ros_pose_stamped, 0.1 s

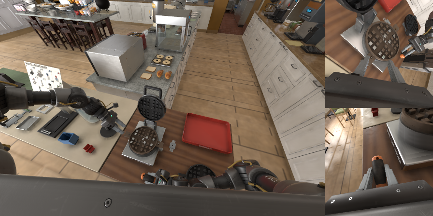R 194 86 879, 20 76 -61, 97 -25 0, 33. L 426 263 1017, -17 -59 -79, -91 -22 36, 53. Base. Camera 126 5 1611, 62 3 -78, 6 -100 0
right_pose: {position: {x: 0.1938, y: 0.0858, z: 0.8787}, orientation: {x: -0.711, y: -0.549, z: -0.348, w: 0.268}}
right_gripper: {position: 0.0328}
left_pose: {position: {x: 0.4260, y: 0.2634, z: 1.0166}, orientation: {x: 0.773, y: -0.543, z: 0.107, w: 0.309}}
left_gripper: {position: 0.0530}
base: {forward: 0.0000, left: 0.0000, turn_left: 0.000}

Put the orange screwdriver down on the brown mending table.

right_pose: {position: {x: 0.1939, y: 0.0859, z: 0.8676}, orientation: {x: -0.711, y: -0.549, z: -0.348, w: 0.268}}
right_gripper: {position: 0.0005}
left_pose: {position: {x: 0.4315, y: 0.2724, z: 1.0057}, orientation: {x: 0.657, y: -0.690, z: 0.157, w: 0.262}}
